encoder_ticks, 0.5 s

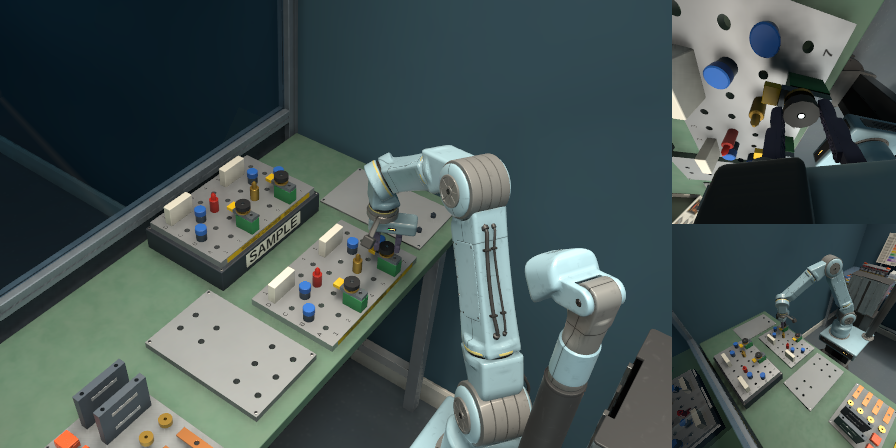R joints 38 25 9 105 -21 60 20, 466 -253 948, 0 0 -100, -89 -45 0, 34. Torso joints 449. Base. Camera -135 824 2070, 42 -63 -66, -81 -58 4
2486,2327,2147,3239,1810,2728,2274,34,449,0,0,2048

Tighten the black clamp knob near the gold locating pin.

2359,2337,1948,3222,1910,2739,2904,25,449,0,0,2048
